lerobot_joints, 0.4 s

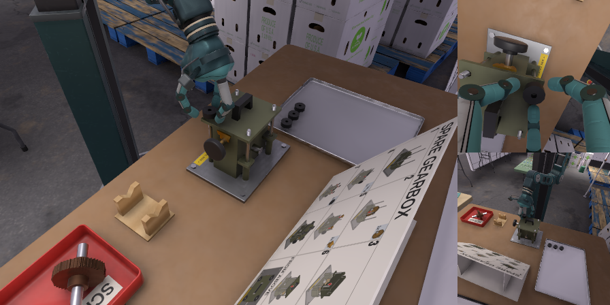R joints 76 1 106 10 -68 165, 188 -358 164, 0 0 -100, -48 88 0, 45, tips 0 -31 152, 27 16 152, -26 15 152. Torso joints 817. Base. Camera 120 -893 571, 14 69 -70, 98 -19 1
{"j1.pos": 76.0, "j2.pos": 1.4, "j3.pos": 105.8, "j4.pos": 10.1, "j5.pos": -68.3, "j6.pos": 164.9, "grip.pos": 31, "thumb_x.pos": 0.0, "thumb_y.pos": -30.8, "thumb_z.pos": 152.0, "index_x.pos": 27.2, "index_y.pos": 15.7, "index_z.pos": 152.2, "middle_x.pos": -26.4, "middle_y.pos": 15.2, "middle_z.pos": 152.4, "t1.pos": 816.6, "forward.pos": 0.0, "left.pos": 0.0, "turn_left.pos": 0.0}

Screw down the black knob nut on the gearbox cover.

{"j1.pos": 81.9, "j2.pos": 5.4, "j3.pos": 102.7, "j4.pos": 31.0, "j5.pos": -82.0, "j6.pos": 130.5, "grip.pos": 31, "thumb_x.pos": 0.0, "thumb_y.pos": -30.7, "thumb_z.pos": 152.0, "index_x.pos": 26.7, "index_y.pos": 16.1, "index_z.pos": 152.3, "middle_x.pos": -27.0, "middle_y.pos": 16.0, "middle_z.pos": 152.1, "t1.pos": 816.6, "forward.pos": -0.1, "left.pos": 0.0, "turn_left.pos": 0.0}
